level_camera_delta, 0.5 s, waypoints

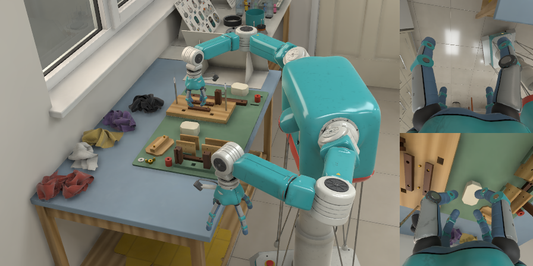R -77 1072 1791, 1 100 -1, -67 0 -75, 44, tips 0 -29 123, 29 0 123, 0 29 123, -29 0 123. L 29 1005 1024, 0 100 0, -54 0 84, 126, tips 0 73 123, 73 0 123, 0 -73 123, -73 0 123. Base. Camera 1224, -3 57 82, 100 6 0

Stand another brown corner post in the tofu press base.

R463499377501570500499i500500500m500500500r499500500 B500500500
